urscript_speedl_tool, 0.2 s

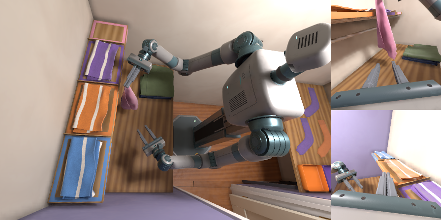R -73 763 413, -43 22 -87, -89 1 45, 2. L 28 990 229, -50 37 78, 84 0 54, 43. Base. Camera 1202, 16 92 35, 98 -17 0

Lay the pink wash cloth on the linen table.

speedl(in_tool([0.000, 0.000, 0.000, 0.00, 0.00, 0.00]), a=5) # right
rq_move(255) # right
speedl(in_tool([0.069, 0.030, 0.107, 0.02, -0.24, -0.03]), a=5) # left
rq_move(174) # left
set_base([0.000, 0.000, 0.00])
